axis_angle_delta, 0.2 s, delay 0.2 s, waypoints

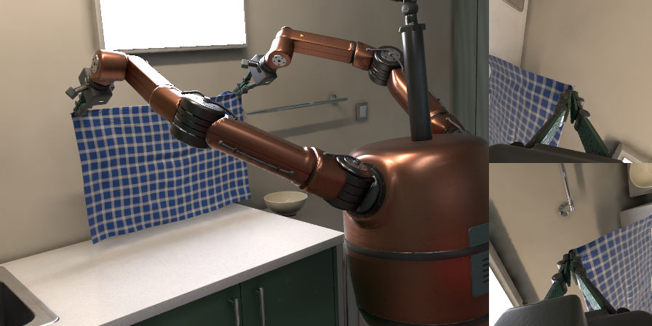R 818 -46 1378, 88 0 -47, -47 0 -88, 2. L 818 567 1373, 88 0 -47, 47 0 88, 2. Camera -757 1188 1494, 77 -61 -19, -62 -78 -7

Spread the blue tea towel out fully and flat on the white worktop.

right position: 0.0 0.0 0.0; rotation: -0.59 -0.64 -0.48 0.1; gripper: 0.5
left position: 0.0 0.1 0.0; rotation: -0.73 -0.69 0.01 0.4; gripper: 0.0
